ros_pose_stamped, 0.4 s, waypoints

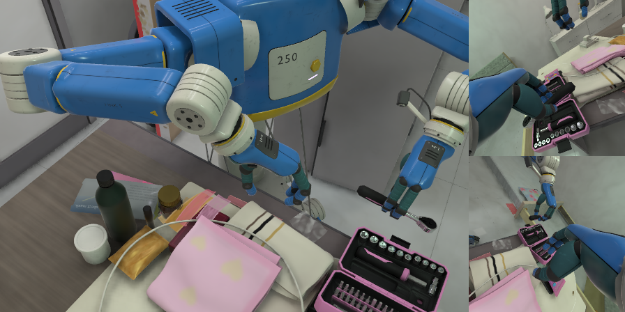R 421 -275 247, 0 -1 -100, 64 77 0, 47, tips 15 16 124, 22 78 125, 4 78 125. L 504 -62 163, -4 -27 -96, -55 81 -20, 13, tips 16 -33 124, 21 -61 125, 4 -61 126. Base. Camera 772 -553 837, -57 34 -75, 51 86 0
right_pose: {position: {x: 0.4206, y: -0.2755, z: 0.2472}, orientation: {x: 0.343, y: 0.939, z: -0.002, w: 0.002}}
right_gripper: {position: 0.0469}
right_thumb: {thumb_x: 0.0152, thumb_y: 0.0158, thumb_z: 0.1242}
right_index: {index_x: 0.0217, index_y: 0.0777, index_z: 0.1250}
right_middle: {middle_x: 0.0039, middle_y: 0.0777, middle_z: 0.1252}
left_pose: {position: {x: 0.5040, y: -0.0617, z: 0.1626}, orientation: {x: 0.282, y: -0.950, z: 0.123, w: 0.057}}
left_gripper: {position: 0.0132}
left_thumb: {thumb_x: 0.0156, thumb_y: -0.0326, thumb_z: 0.1244}
left_index: {index_x: 0.0209, index_y: -0.0609, index_z: 0.1249}
left_middle: {middle_x: 0.0042, middle_y: -0.0606, middle_z: 0.1258}
base: {forward: 0.0000, left: 0.0000, turn_left: 0.000}

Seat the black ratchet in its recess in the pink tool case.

right_pose: {position: {x: 0.4200, y: -0.2752, z: 0.2475}, orientation: {x: 0.343, y: 0.939, z: -0.002, w: 0.003}}
right_thumb: {thumb_x: 0.0152, thumb_y: 0.0159, thumb_z: 0.1242}
right_index: {index_x: 0.0217, index_y: 0.0782, index_z: 0.1249}
right_middle: {middle_x: 0.0039, middle_y: 0.0781, middle_z: 0.1251}
left_pose: {position: {x: 0.5035, y: -0.0614, z: 0.1633}, orientation: {x: 0.282, y: -0.950, z: 0.124, w: 0.057}}
left_gripper: {position: 0.0000}
left_thumb: {thumb_x: 0.0181, thumb_y: -0.0636, thumb_z: 0.1113}
left_index: {index_x: 0.0201, index_y: -0.0419, index_z: 0.1173}
left_middle: {middle_x: 0.0045, middle_y: -0.0483, middle_z: 0.1203}
base: {forward: 0.0193, left: 0.0083, turn_left: -0.035}
